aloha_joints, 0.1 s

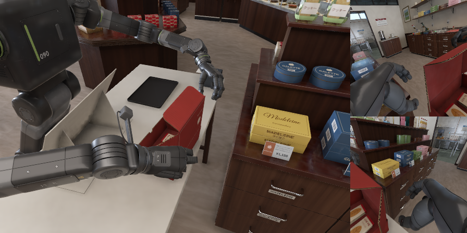R joints 53 51 -59 89 87 -37 19, 556 -176 1001, -1 57 -82, 96 22 14, 50, tips 15 14 124, 23 80 125, 6 80 125, -10 40 66, -21 39 59. L joints 54 45 -58 75 110 -39 -22, 585 178 998, 3 -56 -83, -84 43 -32, 50, tips 15 -15 124, 24 -79 125, 7 -79 125, -10 -40 65, -22 -39 60. Torso joints 390. Base. Camera 667 -560 1470, -22 75 -62, 96 29 1
[0.942, 0.789, -1.004, 1.307, 1.925, -0.680, -0.382, 0.52, 0.015, -0.015, 0.124, 0.024, -0.079, 0.125, 0.007, -0.079, 0.125, -0.010, -0.040, 0.065, -0.022, -0.039, 0.060, 0.924, 0.886, -1.032, 1.551, 1.514, -0.645, 0.324, 0.52, 0.015, 0.014, 0.124, 0.023, 0.080, 0.125, 0.006, 0.080, 0.125, -0.010, 0.040, 0.066, -0.021, 0.039, 0.059, 0.390, 0.000, 0.000, 0.000]

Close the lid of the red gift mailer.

[0.976, 0.699, -0.961, 1.128, 2.046, -0.848, -0.655, 0.52, 0.016, -0.014, 0.124, 0.024, -0.080, 0.125, 0.007, -0.080, 0.125, -0.010, -0.040, 0.065, -0.021, -0.039, 0.060, 0.871, 0.871, -0.988, 1.527, 1.626, -0.593, 0.050, 0.53, 0.015, 0.014, 0.125, 0.024, 0.080, 0.126, 0.006, 0.080, 0.125, -0.010, 0.040, 0.065, -0.021, 0.039, 0.060, 0.391, 0.000, 0.000, 0.000]
